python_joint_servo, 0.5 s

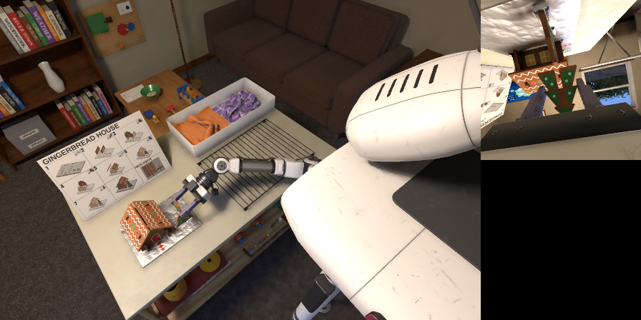R joints 51 54 -93 112 104 -47 129, 643 297 927, -7 94 -35, -100 -8 0, 59. Torso joints 690. Base. Camera 76 374 1816, 53 -34 -77, -58 -81 -4
arm.servo_j([0.887, 0.940, -1.619, 1.960, 1.807, -0.816, 2.246])
arm.gripper.move(0.059)
torso.move(0.690)
base.move(0.000, 0.000, 0.000)

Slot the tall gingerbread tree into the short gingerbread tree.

arm.servo_j([0.902, 0.912, -1.634, 1.942, 1.812, -0.824, 2.206])
arm.gripper.move(0.056)
